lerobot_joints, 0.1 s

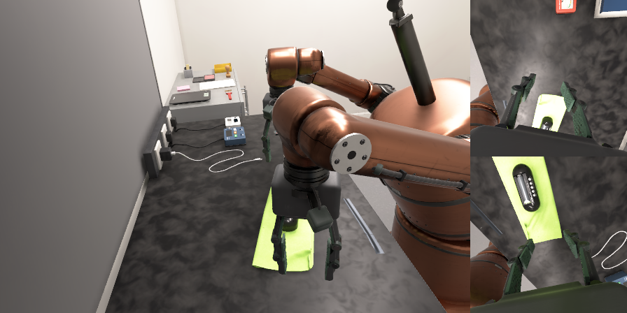R joints 143 30 -70 76 115 -104 11, 669 122 127, 0 0 -100, 95 -30 0, 74. L joints 146 86 -104 46 -76 112 -119, 711 549 150, -1 0 -100, 95 -31 0, 65. Torso joints 26. Camera 813 932 580, 0 -88 -48, -99 6 -10
{"right_j1.pos": 142.9, "right_j2.pos": 29.7, "right_j3.pos": -70.3, "right_j4.pos": 76.4, "right_j5.pos": 115.2, "right_j6.pos": -103.8, "right_j7.pos": 10.8, "right_grip.pos": 54, "left_j1.pos": 146.2, "left_j2.pos": 85.9, "left_j3.pos": -104.3, "left_j4.pos": 45.9, "left_j5.pos": -76.3, "left_j6.pos": 112.3, "left_j7.pos": -119.3, "left_grip.pos": 47, "t1.pos": 26.0}

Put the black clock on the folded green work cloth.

{"right_j1.pos": 142.8, "right_j2.pos": 30.1, "right_j3.pos": -70.2, "right_j4.pos": 76.6, "right_j5.pos": 115.5, "right_j6.pos": -104.4, "right_j7.pos": 10.7, "right_grip.pos": 54, "left_j1.pos": 146.3, "left_j2.pos": 85.9, "left_j3.pos": -104.3, "left_j4.pos": 45.9, "left_j5.pos": -76.3, "left_j6.pos": 112.3, "left_j7.pos": -119.3, "left_grip.pos": 47, "t1.pos": 26.0}
